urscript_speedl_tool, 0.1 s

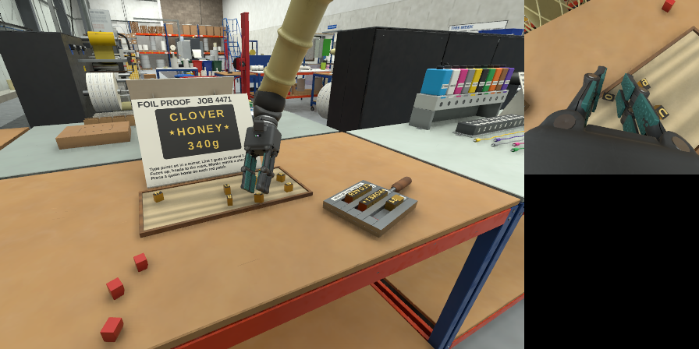R -14 288 544, -15 75 -64, -89 18 42, 28. Base. Camera 1210, 0 43 90, 100 0 0

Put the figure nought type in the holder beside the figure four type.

speedl(in_tool([-0.016, 0.001, 0.025, 0.00, 0.00, 0.00]), a=5)
rq_move(191)
set_base([0.000, 0.000, 0.00])
